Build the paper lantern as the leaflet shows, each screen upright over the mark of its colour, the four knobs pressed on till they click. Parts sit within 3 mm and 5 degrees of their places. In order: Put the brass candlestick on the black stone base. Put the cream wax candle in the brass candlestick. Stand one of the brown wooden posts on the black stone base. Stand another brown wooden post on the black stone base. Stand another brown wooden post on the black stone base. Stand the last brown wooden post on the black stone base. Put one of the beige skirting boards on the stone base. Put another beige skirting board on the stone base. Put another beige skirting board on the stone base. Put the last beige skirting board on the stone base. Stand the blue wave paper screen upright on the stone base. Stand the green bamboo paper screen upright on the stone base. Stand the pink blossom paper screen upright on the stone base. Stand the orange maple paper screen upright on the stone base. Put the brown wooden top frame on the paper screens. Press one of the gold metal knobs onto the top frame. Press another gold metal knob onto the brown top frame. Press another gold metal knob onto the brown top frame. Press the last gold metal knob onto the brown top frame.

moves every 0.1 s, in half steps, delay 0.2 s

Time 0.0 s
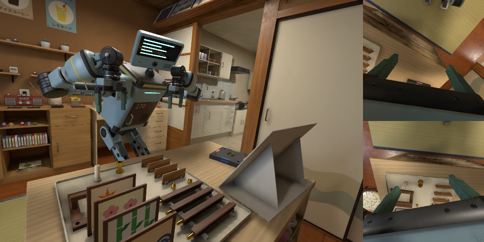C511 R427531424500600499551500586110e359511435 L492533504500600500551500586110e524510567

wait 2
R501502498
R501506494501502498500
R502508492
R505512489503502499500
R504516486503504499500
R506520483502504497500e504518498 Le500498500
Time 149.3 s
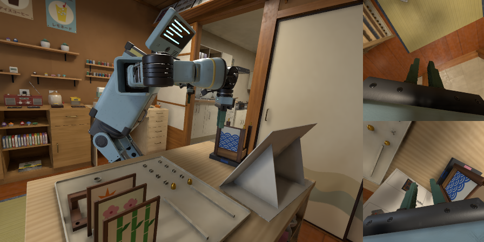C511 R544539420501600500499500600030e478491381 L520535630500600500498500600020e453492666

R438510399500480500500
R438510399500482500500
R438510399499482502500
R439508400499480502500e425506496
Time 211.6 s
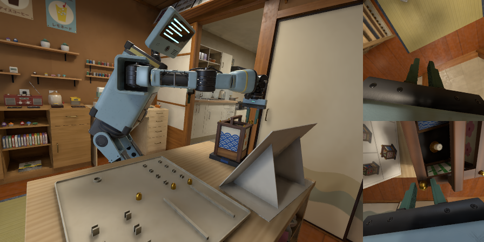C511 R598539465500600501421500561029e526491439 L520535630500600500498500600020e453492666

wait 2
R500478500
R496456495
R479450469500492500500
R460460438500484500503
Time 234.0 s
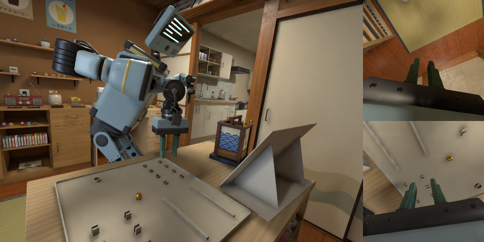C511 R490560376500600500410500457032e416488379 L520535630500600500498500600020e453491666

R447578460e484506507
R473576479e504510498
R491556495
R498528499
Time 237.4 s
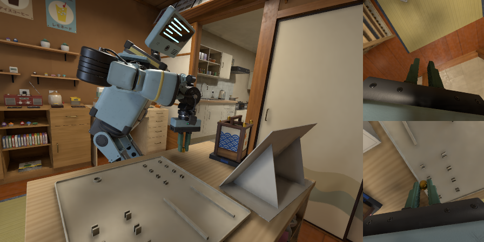C511 R509561405500600500409500459017e440493374 L520535630500600500498500600020e453491666

R570450580500502500500
R570450580
R571450583500502500500e611482537
R572450581e607474547
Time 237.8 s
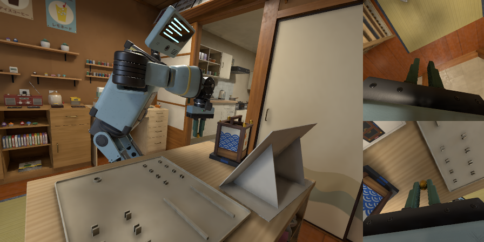C511 R524550423500600500409500460017e464492376 L520535630500600500498500600020e453491666

R572450581
R569450582500502500500
R569450579
R565456575
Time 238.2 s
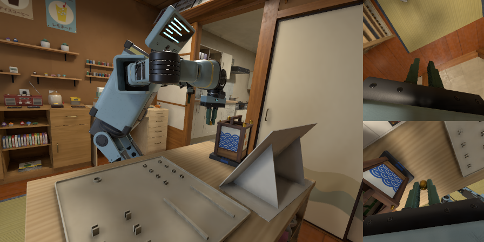C511 R540539441500600500408500460017e487488386 L520535630500600500498500600020e453491666

R547474557
R530492535
R514500516
hold
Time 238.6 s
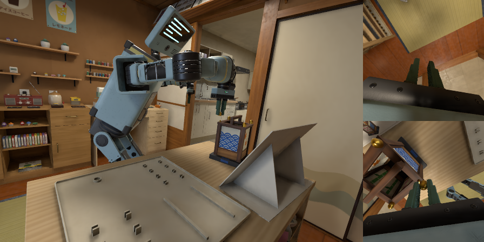C511 R553530457499600500408499461017e504484400 L520535630500600500498500600020e453491666

hold
hold
hold
R500502500500502500500
R500508500
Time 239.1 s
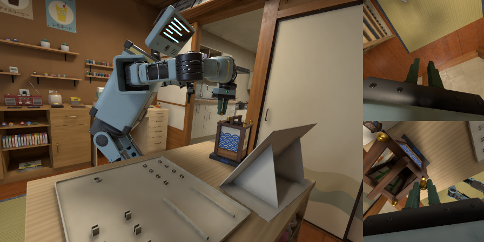C511 R555530459500600500408500461017e506484401 L520535630500600500498500600020e453491666

R500512500
R500512500
R500510500e500498500
R500510500e500498500
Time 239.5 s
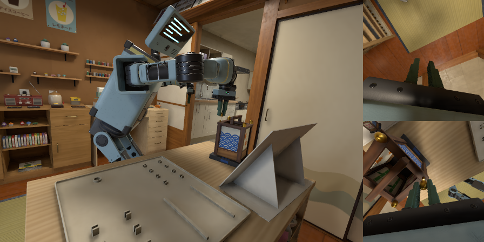C511 R555532459500600500407500462017e506485401 L520535630500600500498500600020e453491666

R500510500e500500500
R500512500
R500512500
R500510500
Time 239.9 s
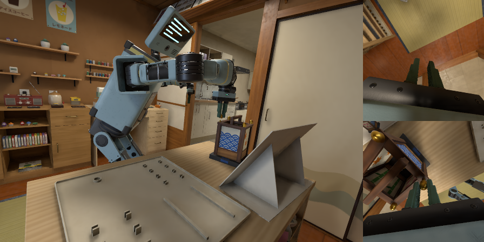C511 R555534459500600500407500462017e506485401 L520534630500600500498500600020e453491666

R500510500
R500512500
R500512500
R500512500
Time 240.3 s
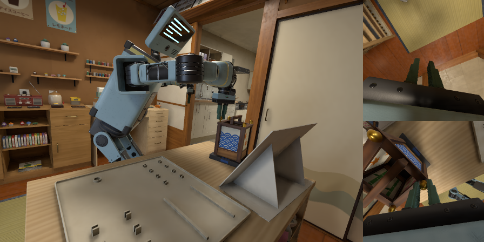C511 R555537459500600500407500462017e506486401 L520535630500600500498500600020e453491666

R500510500
R500510500
R500508500
R498508499
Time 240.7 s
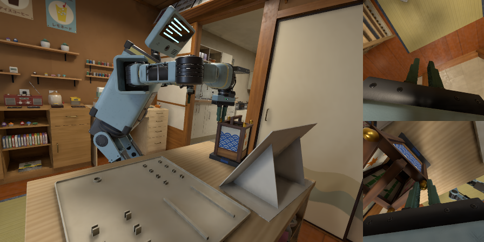C511 R555539459500600500407500462017e506487401 L520535630500600500498500600020e453491666

hold
hold
R500500500500500500500
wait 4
R500500500500500500514
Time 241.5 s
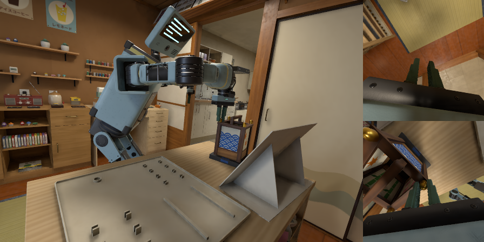C511 R555539459500600500407500462017e505487401 L520535630500600500498500600020e453491666

R500500500500500500512
hold
hold
hold
